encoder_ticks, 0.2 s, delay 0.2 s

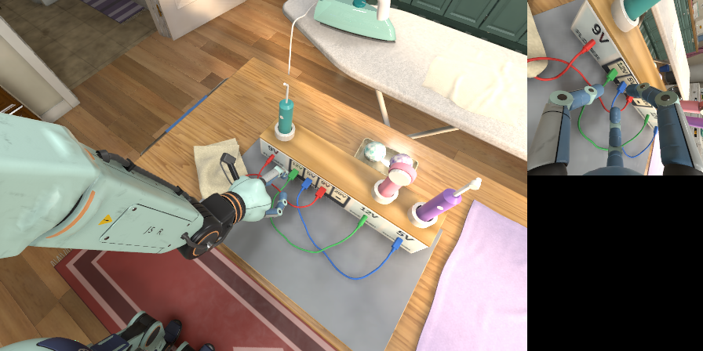R joints 14 44 120 -1 -40 63, 589 -153 110, 77 -19 -61, 7 -92 38, 38, tips 0 -27 147, 23 14 147, -23 14 147. Torso joints 322. Base. Camera 364 -270 661, 37 25 -89, 51 -86 -3
2211,2550,3409,2034,1594,2761,38,0,-27,147,23,14,147,-23,14,147,322,0,0,2048

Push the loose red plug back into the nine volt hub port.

2081,2532,3422,2310,1614,2659,46,0,-32,147,26,15,147,-27,16,147,322,0,0,2048
